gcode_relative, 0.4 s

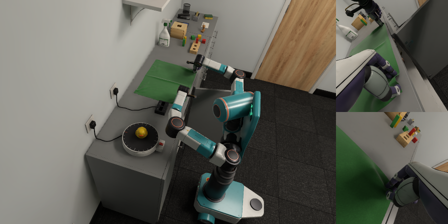R 435 -692 875, 0 0 -100, 11 -99 0, 2, tips 14 40 121, 24 57 122, 6 56 122, -9 32 78, -19 32 71. L 439 -300 875, 0 0 -100, -13 99 0, 23, tips 14 -24 122, 21 -61 122, 4 -64 123, -12 -60 120, -28 -64 108. Camera 303 941 2086, 13 -66 -74, -95 -28 9

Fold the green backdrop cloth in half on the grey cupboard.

T1 G91 G1 X0.0 Y3.8 Z-0.1 A0.0 B0.0 C0.0 S0.0
T1 M100 (thumb) -0.4 3.3 0.0
T1 M100 (index) 0.2 3.2 1.2
T1 M100 (middle) 0.0 -0.3 0.0
T2 G91 G1 X0.2 Y-3.6 Z0.0 A0.0 B0.0 C0.0 S10.3
T2 M100 (thumb) 0.5 -4.6 0.1
T2 M100 (index) 0.0 5.1 -1.2
T2 M100 (middle) 0.0 6.5 -0.1
T2 M100 (ring) 0.0 7.8 0.1
T2 M100 (little) -0.1 4.2 0.0
